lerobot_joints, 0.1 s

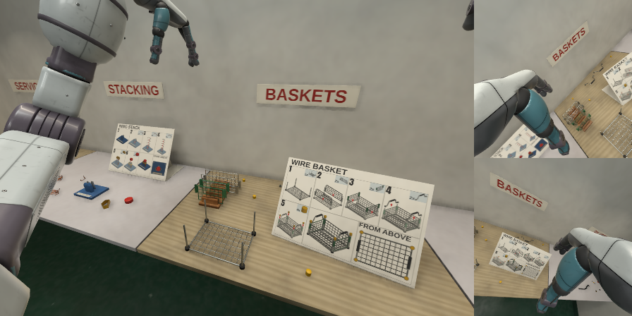R joints 147 28 -61 99 86 -115 68, 599 -33 1483, 0 0 -100, 100 0 0, 119, tips 21 -13 152, 30 130 154, 6 130 155. L joints 125 65 -35 84 74 -115 10, 620 579 1447, 0 0 -100, -100 0 0, 119, tips 21 14 152, 30 -130 154, 6 -130 154. Torso joints 424. Base. Head 36 25. Camera 214 54 1411, 73 54 -41, 59 -81 0
{"right_j1.pos": 146.5, "right_j2.pos": 28.5, "right_j3.pos": -61.3, "right_j4.pos": 99.3, "right_j5.pos": 86.0, "right_j6.pos": -115.3, "right_j7.pos": 68.1, "right_grip.pos": 100, "right_thumb_x.pos": 21.3, "right_thumb_y.pos": -13.5, "right_thumb_z.pos": 151.9, "right_index_x.pos": 30.0, "right_index_y.pos": 129.6, "right_index_z.pos": 153.6, "right_middle_x.pos": 5.7, "right_middle_y.pos": 130.2, "right_middle_z.pos": 154.5, "left_j1.pos": 125.4, "left_j2.pos": 64.7, "left_j3.pos": -34.7, "left_j4.pos": 84.3, "left_j5.pos": 73.6, "left_j6.pos": -115.5, "left_j7.pos": 9.8, "left_grip.pos": 100, "left_thumb_x.pos": 21.4, "left_thumb_y.pos": 13.5, "left_thumb_z.pos": 151.9, "left_index_x.pos": 29.9, "left_index_y.pos": -129.6, "left_index_z.pos": 153.6, "left_middle_x.pos": 5.8, "left_middle_y.pos": -130.1, "left_middle_z.pos": 154.5, "t1.pos": 424.0, "forward.pos": 0.0, "left.pos": 0.0, "turn_left.pos": 0.0, "pan.pos": 36.2, "tilt.pos": 24.5}

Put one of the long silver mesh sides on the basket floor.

{"right_j1.pos": 146.5, "right_j2.pos": 28.5, "right_j3.pos": -61.3, "right_j4.pos": 99.3, "right_j5.pos": 86.0, "right_j6.pos": -115.3, "right_j7.pos": 68.0, "right_grip.pos": 100, "right_thumb_x.pos": 21.3, "right_thumb_y.pos": -13.4, "right_thumb_z.pos": 152.0, "right_index_x.pos": 30.0, "right_index_y.pos": 129.5, "right_index_z.pos": 153.6, "right_middle_x.pos": 5.7, "right_middle_y.pos": 130.2, "right_middle_z.pos": 154.5, "left_j1.pos": 125.5, "left_j2.pos": 64.6, "left_j3.pos": -34.8, "left_j4.pos": 84.2, "left_j5.pos": 73.5, "left_j6.pos": -115.5, "left_j7.pos": 9.8, "left_grip.pos": 100, "left_thumb_x.pos": 21.4, "left_thumb_y.pos": 13.5, "left_thumb_z.pos": 151.9, "left_index_x.pos": 29.9, "left_index_y.pos": -129.6, "left_index_z.pos": 153.6, "left_middle_x.pos": 5.8, "left_middle_y.pos": -130.1, "left_middle_z.pos": 154.5, "t1.pos": 424.0, "forward.pos": 25.0, "left.pos": -30.5, "turn_left.pos": 2.4, "pan.pos": 36.3, "tilt.pos": 24.5}
